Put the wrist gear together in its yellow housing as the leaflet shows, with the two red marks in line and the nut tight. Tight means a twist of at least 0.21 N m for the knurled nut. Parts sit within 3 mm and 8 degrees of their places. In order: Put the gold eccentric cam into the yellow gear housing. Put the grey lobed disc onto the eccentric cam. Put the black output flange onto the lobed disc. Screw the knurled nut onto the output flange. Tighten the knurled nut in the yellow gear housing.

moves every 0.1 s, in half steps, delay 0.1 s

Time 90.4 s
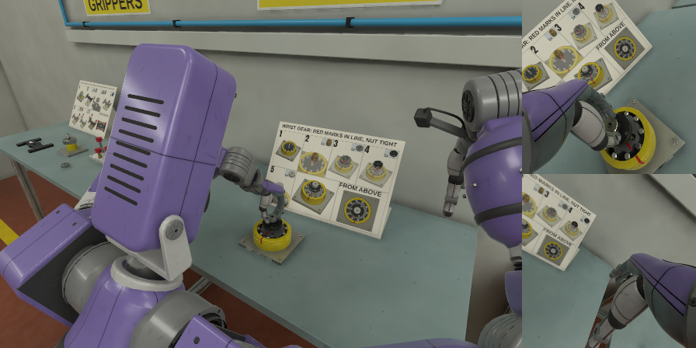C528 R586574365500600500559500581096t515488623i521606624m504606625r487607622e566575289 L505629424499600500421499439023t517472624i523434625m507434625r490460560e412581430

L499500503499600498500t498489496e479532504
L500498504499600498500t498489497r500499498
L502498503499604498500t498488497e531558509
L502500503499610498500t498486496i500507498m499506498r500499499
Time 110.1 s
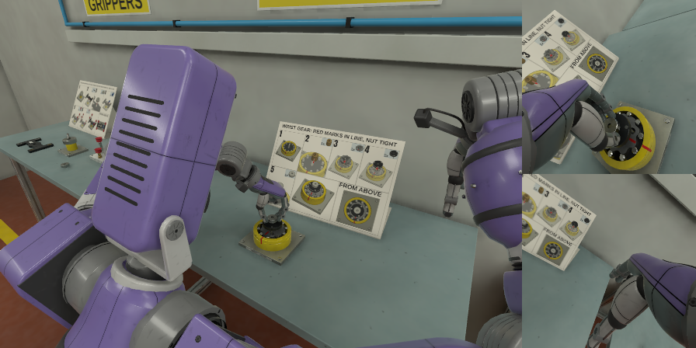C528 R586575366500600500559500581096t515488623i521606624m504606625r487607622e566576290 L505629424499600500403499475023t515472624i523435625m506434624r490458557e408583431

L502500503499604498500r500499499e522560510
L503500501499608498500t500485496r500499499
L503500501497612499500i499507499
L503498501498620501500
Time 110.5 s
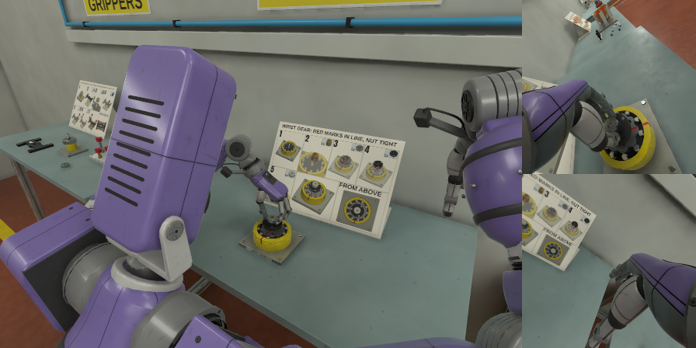C528 R586574366500600500559500581096t515488623i521606624m504606625r487607622e566576290 L505629425499600501413499550022t515472624i524435625m506434624r490457556e412593432

L504498500499598498500t500493498i499504499m500503499
L503500498499554498500t500501500i500500499m500501500
L502500499499496498500t500501500i500499499m500499500
L500500500500432500500e434494507
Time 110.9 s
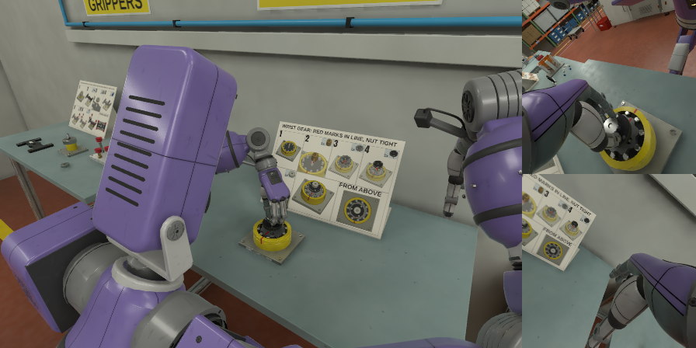C528 R586575366500600500559500581096t515488623i521606624m504606625r487607622e566576290 L505629424500600500451500587025t516474624i524434625m506435624r490457556e428597431

L500500500500396500500t499499500
L499498498500390500500
L500498500501394497500e432468497
L500500500501398497500
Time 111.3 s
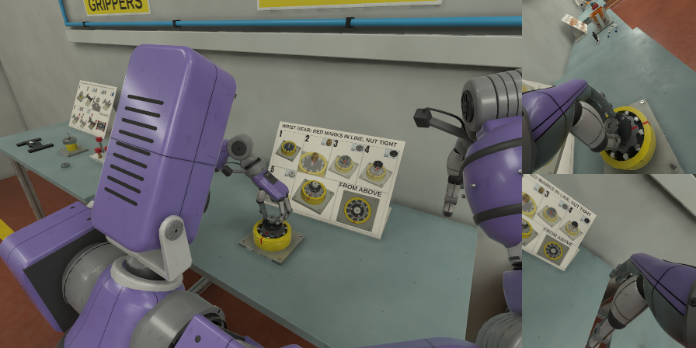C528 R586575366500600500559500581096t515488623i521606624m504606625r487607622e566576290 L505629425499600501403499524026t515474624i524433624m506434624r490457556e410593432

L499500498499402498500t501499499
L499500498499402498500e504484500
L500498500499398498500t501499499
L500500500500390500500
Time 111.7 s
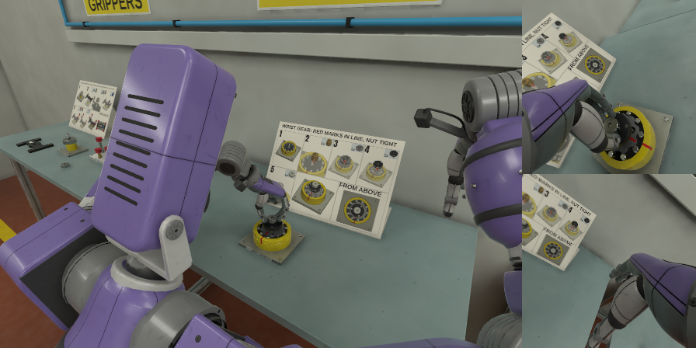C528 R586575365500600500559500581096t515488623i521606624m504606625r487607622e566576290 L505630424499600500407499462026t515474624i524433624m506433624r490457556e408588431

L501498502500384500500t500498500
L503500501501382502500t500499501i499499501m501499501r500503510e599464486
L500500500501378502500t500495499i499501500m501501500r500503508e609458475
L500500500503400501500t501489498i499503500m500504499r500501504e590456471
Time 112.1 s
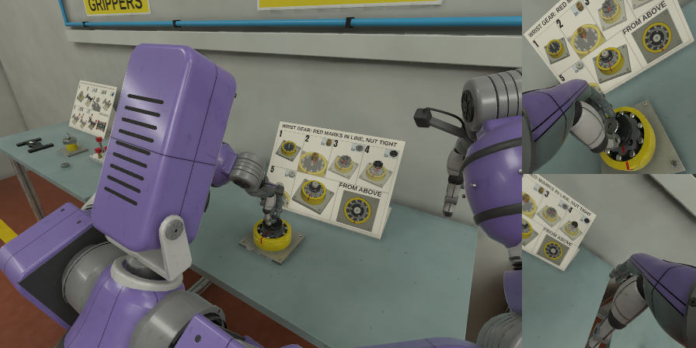C528 R586574365500600500559500581096t515488623i521606624m504606625r487607622e566575290 L505629425501600499467499406027t515475624i524432625m506433625r490459560e423583430

L500498500501440502500t502485496i499506499m500506498r500499497e554464477
L499498503501498502500t503485496i499505499r500500497e501468490
L499500503499562503500t503484496i499507498m500507498r500500497e445490510
L499498503499604503500r500499497
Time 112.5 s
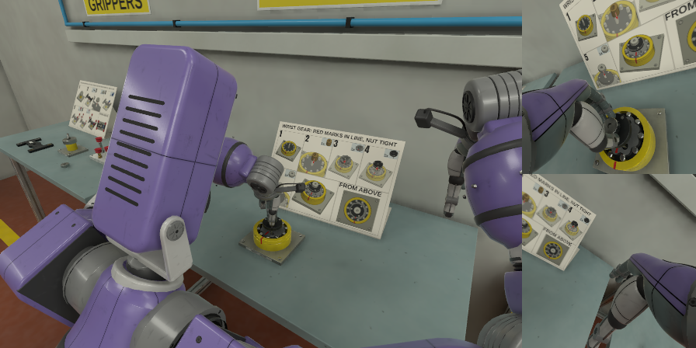C528 R586575365500600500559500581096t515488623i521606624m504606625r487607622e566576290 L505629424501600500492500400023t515473624i523434625m506435624r490459560e434576426

L501500502498620501500r500499497
L500500500500618500500
L500498500499612498500t500484495r500499498e423532508
L502498499499604498500
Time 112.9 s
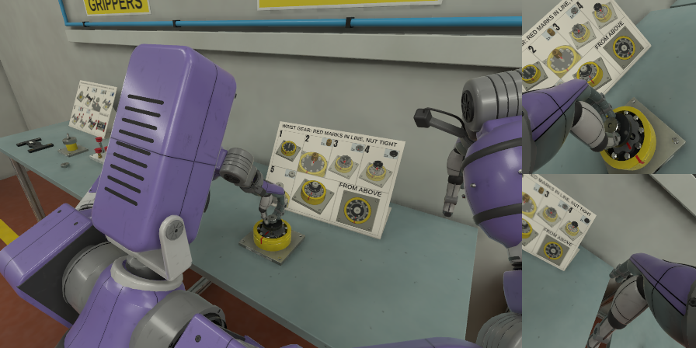C528 R586575366500600500559500581096t515488623i521606624m504606625r487607622e566576290 L505630424499600500421499439023t516472624i523434625m506435624r490458557e414581430

L503498501499602498500
L503498501499600498500
L503498501499600498500e521550508
L503498501500604500500e545558508
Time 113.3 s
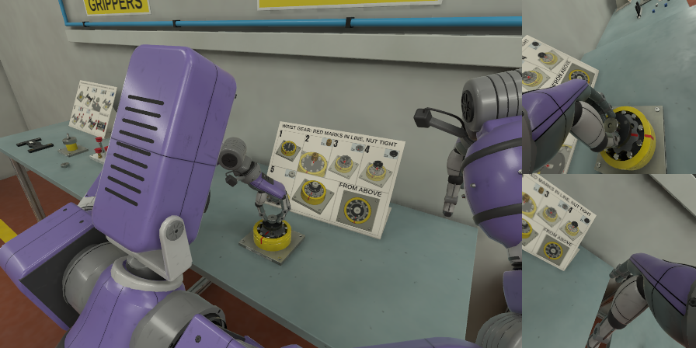C528 R586574366500600500559500581096t515488623i521606624m504606625r487607622e566576290 L505629425499600501400499509023t515472624i523434625m506435625r490457556e407588431

L503498501498610501500
L502500499498616501500t499485496r500499500
L502498499497606499500t499491498i500505499m500503499
L502498499497562499500t500499500i500501500m500501500r500501500
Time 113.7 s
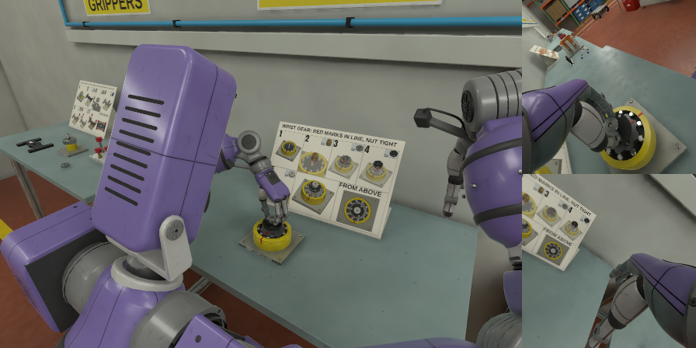C528 R586575366500600500559500581096t515488623i521606624m504606625r487607622e566576290 L505630425500600500438500579023t516472624i523434625m506435624r490457556e421597432

L501498497501506502500t500501500i500499500m500499500r500501500e506490499
L499498498502444503500t499501500
L498498501501400502500m500499500
L497498499500390500500
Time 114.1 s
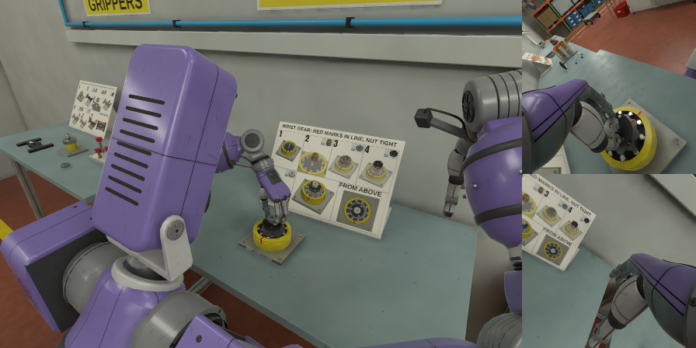C528 R586575366500600500559500581096t515488623i521606624m504606625r487607622e566576290 L505629425499600501430499571026t515475624i524433625m506434625r490458556e423597432

L499498498499392498500e426472498
L500500500499394498500
L499500498499398498500i500501500
L499500498500398500500t501498499
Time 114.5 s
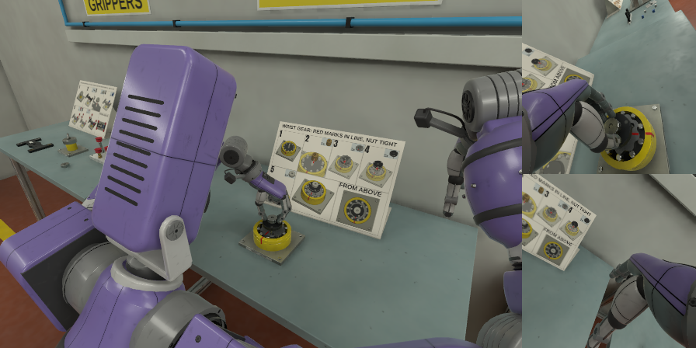C528 R586575365500600500559500581096t515488623i521606624m504606625r487607622e566576290 L505629425499600500400499501027t515475624i524432625m506434625r490458556e408592432

L500500500500394500500e527488502
L500500500502394499500
L500500500502386499500e577476495
L501498502501380502500m500501499e595456486
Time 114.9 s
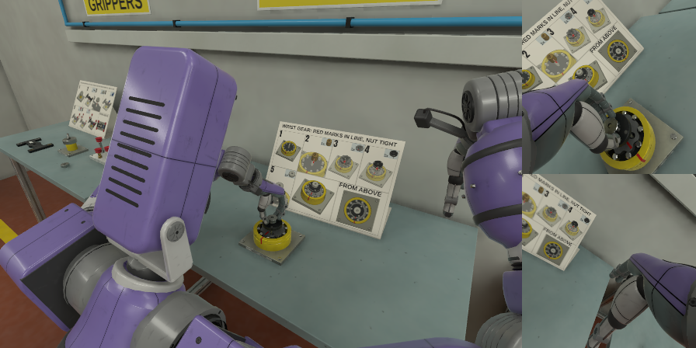C528 R586575366500600500559500581096t515488623i521606624m504606625r487607622e566576290 L505629424500600499429499430026t515474623i524433625m506433625r490458556e413588432

L501500502501380502500e609454475
L503498501504394502500t500500501r500502510e595444468
L500500500502436503500t500494500i500503500m500503500r500502509e560454472
L500498500501474502500t501487498i499506499m500506499r500501505
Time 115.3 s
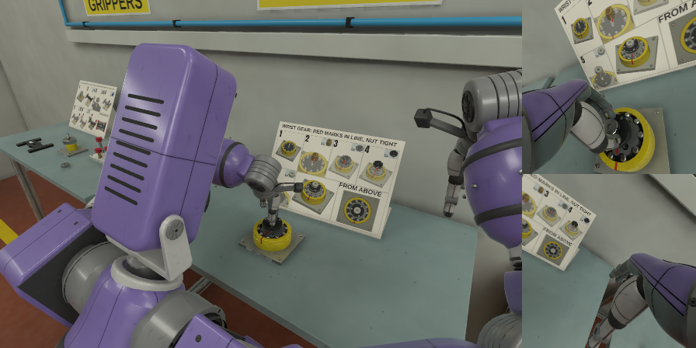C528 R586575365500600500559500581096t515488623i521606624m504606625r487607622e566575290 L505629425501600500499500400027t515475624i524433625m506433624r490459560e433579427

L498498501t501486496m500507498r500500497
L498500501501498502500t501490497i499503499m500505498r500500497
Lt501488497i500505499m500507498r500500497
Lr500499497
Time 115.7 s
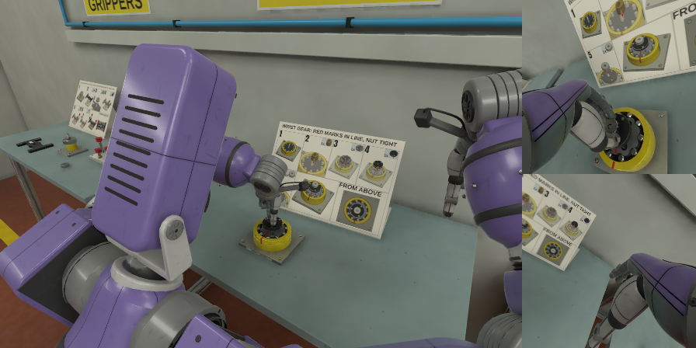C528 R586575365500600500559500581096t515488623i521606624m504606625r487607622e566576290 L505629424500600500505500400023t515473624i523435625m507435625r490460561e436576425

L498500501500502500500t501481495i499508498m499509497
L500500500500506500500t503473491i498512496m499513495r500499498
L500500500500514500500t503470489i498513496m499514494r500499498e487492501
L500500500500530500500t503469488i498514495m499515493
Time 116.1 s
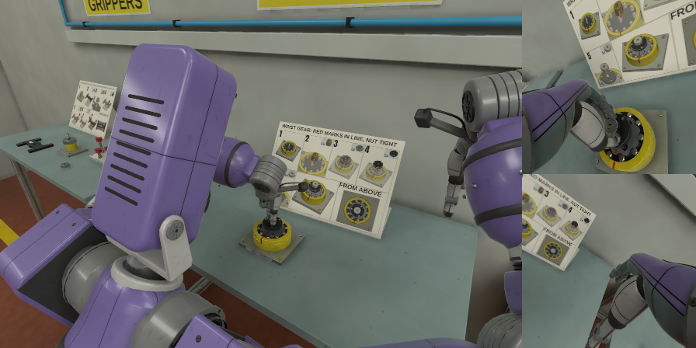C528 R586575365500600500559500581096t515488623i521606624m504606625r487607622e566576290 L505629424500600500502500400022t516472624i524436625m506436625r490459558e435576426

L500500500500544500500t503468487i498514495m499516493r500499499
L500500500500554500500r500499499
L500500500498558501500
L500500500498558501500t501469487
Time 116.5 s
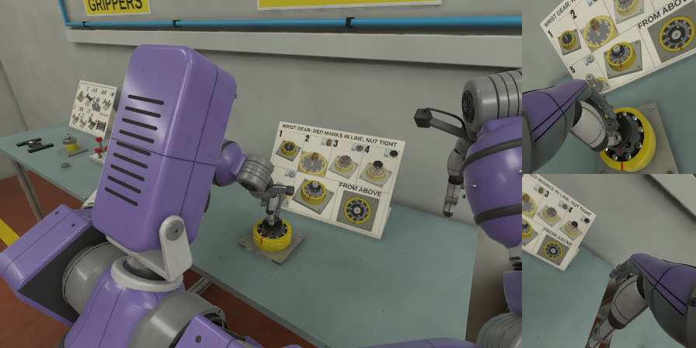C528 R586575365500600500559500581096t515488623i521606624m504606625r487607622e566576290 L505629424500600500469500405020t518472624i524436625m505436624r490457556e428576427

L500500500499558498500e447512509
L500500500499558498500
L500498500500558500500t498469488m501514494
L502498499500560500500
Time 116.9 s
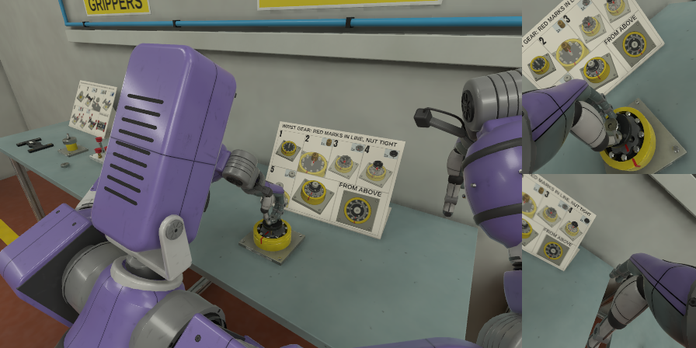C528 R586574365500600500559500581096t515488623i521606624m504606625r487607622e566575290 L505629424500600500433500426020t519471624i524436625m505437624r490457556e417579430

L502500499499560498500e462516502
L501500497499558498500
L501498497500558500500t495469488
L501500497500560500500
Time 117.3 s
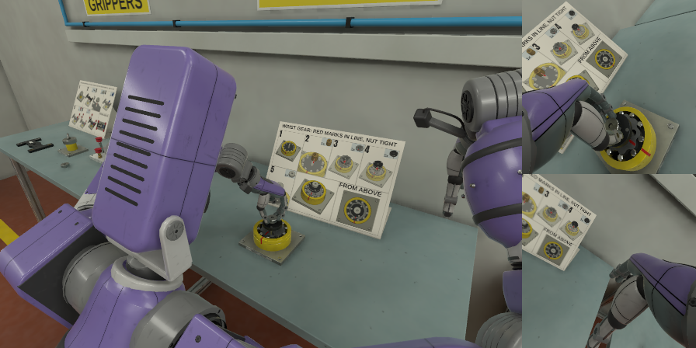C528 R586575366500600500559500581096t515488623i521606624m504606625r487607622e566576290 L505629425500600500408500461020t521471624i524435625m506437625r490457556e409583430

L501500497500554500500t492470487i498516494
L499500498500498500500
Lt490470487i498515495
L499500503
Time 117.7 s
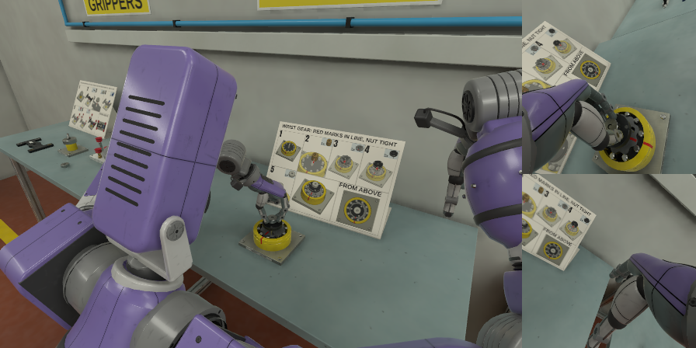C528 R586575365500600500559500581096t515488623i521606624m504606625r487607622e566576290 L505629424500600500403500476019t520471624i525437624m506436625r490457556e407586431

Lt492470487i497512496m499516493
hold
hold
L500500507501516502500
L498500508501536502500
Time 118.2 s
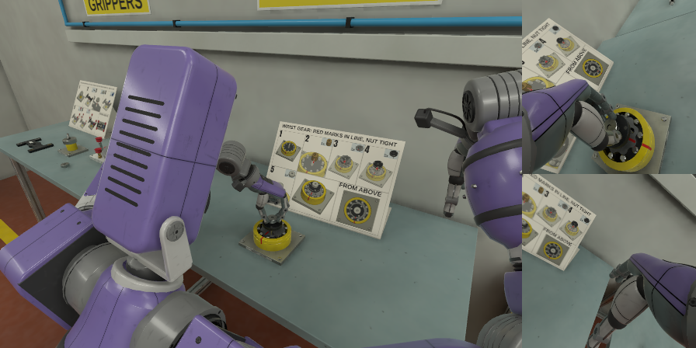C528 R586575365500600500559500581096t515488623i521606624m504606625r487607622e566576290 L505629424500600500403500477019t519471624i524437625m505436625r490457556e407586431

L498498508500550500500
L498500508500554500500t490471487m501516492
L498500508500556500500e509516504
L500500500500500500500t485471487i498514495
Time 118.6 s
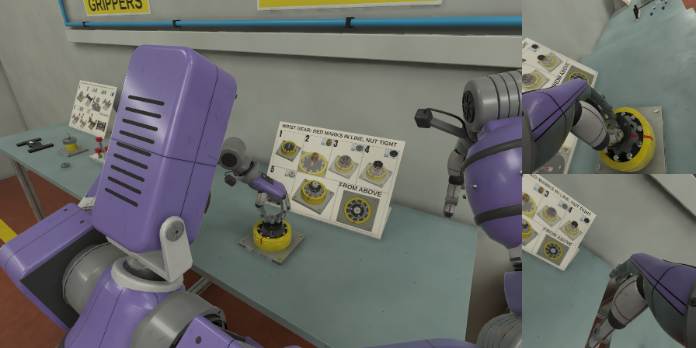C528 R586575365500600500559500581096t515488623i521606624m504606625r487607622e566576290 L505629424500600500400500507018t523470623i523437625m504437625r490457556e407589431

L500500500
hold
Lt485472488i499513496
hold
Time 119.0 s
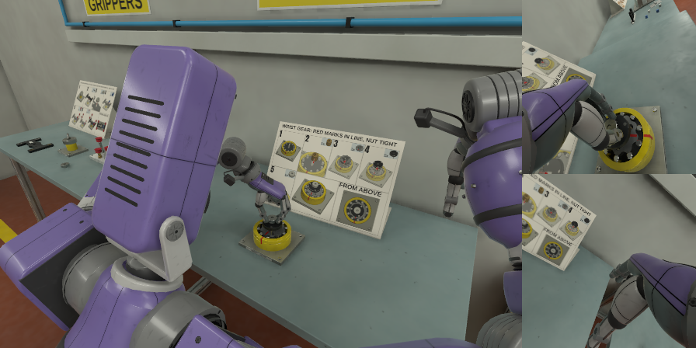C528 R586575365500600500559500581096t515488623i521606624m504606625r487607622e566576290 L505629424501600500400501506018t522470624i523437625m505436624r490457556e407588431

Lt488472488i499512496m500516493
Lt494487496i499505498m501508497
L499498503t501500500i499499500m501500500
Lt500501500i499498500m500499500
Lt499501500i499498500m500498500
Lt498502500i499498500m499498500
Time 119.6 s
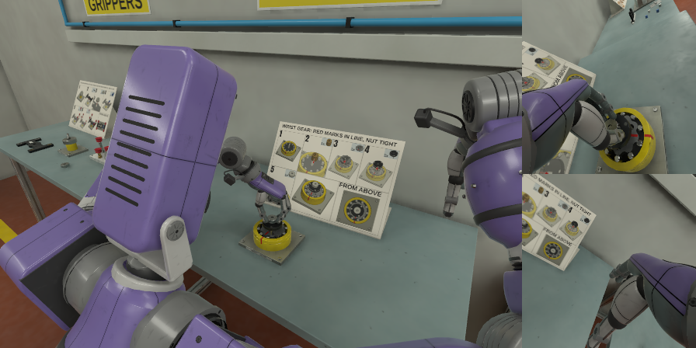C528 R586575366500600500559500581096t515488623i521606624m504606625r487607622e566576290 L505629424500600500400500506021t524472624i524436625m506435625r490457556e407588431

Lt498503500i500497500m500497500
Lt495507500i500493500m500494500r500502504
Lt493507500i500494500m501495500r500501505
L500500500t494504500r500501505
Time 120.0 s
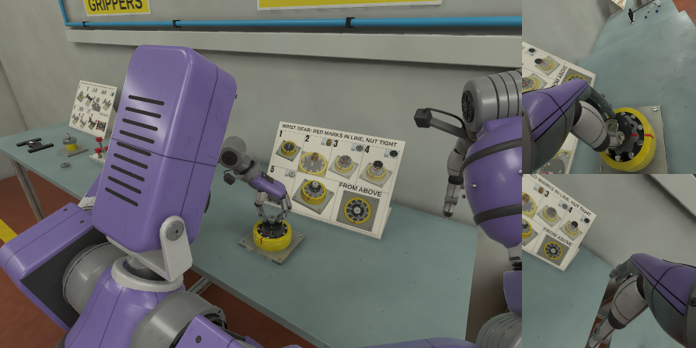C528 R586575366500600500559500581096t515488623i521606624m504606625r487607622e566576290 L505629424500600500400500507029t522475624i524432625m505431625r490458556e407588431

Lr500501506
Lt498500500i500499500m501499500r500501505
L500488500t499506500i500493500m500493500r500501504
L499470503500502500500t499511500i500488500m500488500
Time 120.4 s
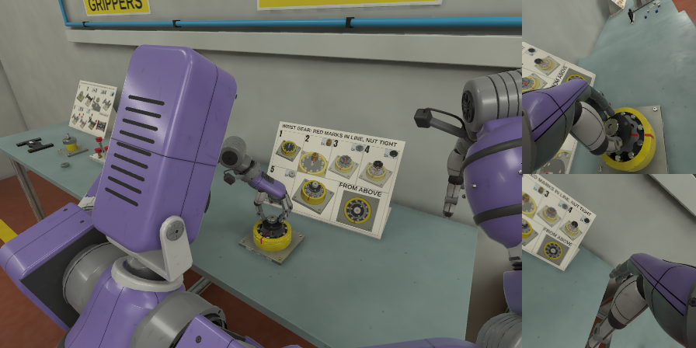C528 R586575365500600500559500581096t515488623i521606624m504606625r487607622e566576290 L505629424500600500400500507037t516479624i523428625m506428625r490459564e407588431

L494450501500494500500
L485434498500478500500
L472428496500462500500
L462430495500448500500
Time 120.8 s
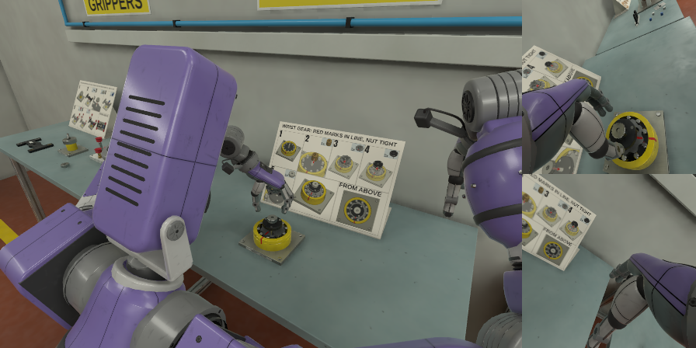C528 R586575366500600500559500581096t515488623i521606624m504606625r487607622e566576290 L503619424500600500400500501058t515490624i523416625m506416625r490460566e406584430

L456438494500440500500
L458442493500438500500
L463448492500444500500
L469458495498454501500e499476491
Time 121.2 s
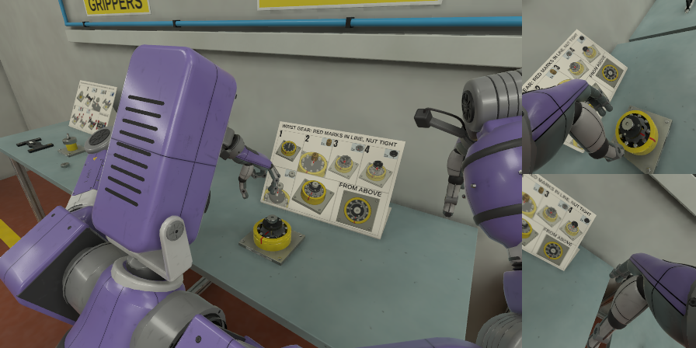C528 R586575365500600500559500581096t515488623i521606624m504606625r487607622e566576290 L495605423501600500408501460060t515490624i523416625m506416625r490460566e400575427

L476468496498464501500e502488496
L485480498501476502500e509494499
L492488498501488502500
hold
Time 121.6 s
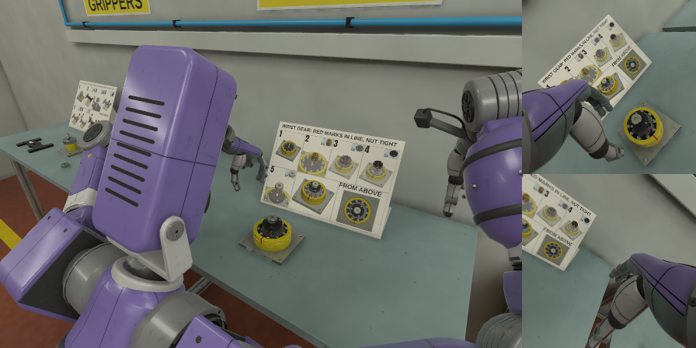C528 R586575365500600500559500581096t515488623i521606624m504606625r487607622e566576290 L489598422501600500423501436060t515490624i523416625m506416625r490460566e400572426

hold
L500500500500500500500
hold
hold
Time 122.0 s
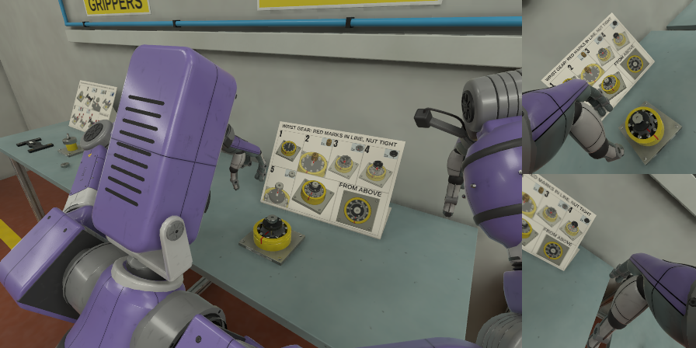C528 R586575366500600500559500581096t515488623i521606624m504606625r487607622e566576290 L489598422500600500424500435060t515490624i523416625m506416625r490460566e400571426

hold
hold
hold
hold
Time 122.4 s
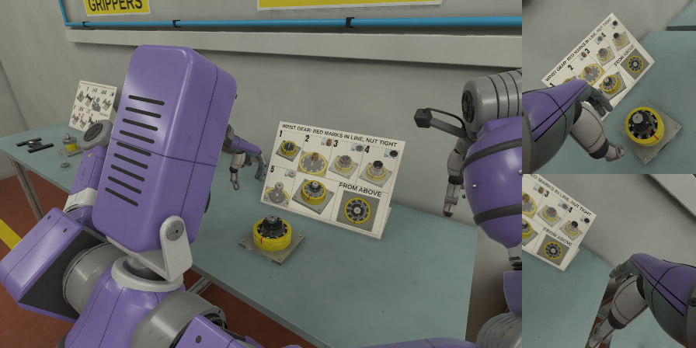C528 R586575365500600500559500581096t515488623i521606624m504606625r487607622e566576290 L489598422500600500424501435060t515490624i523416625m506416625r490460566e400571426

done
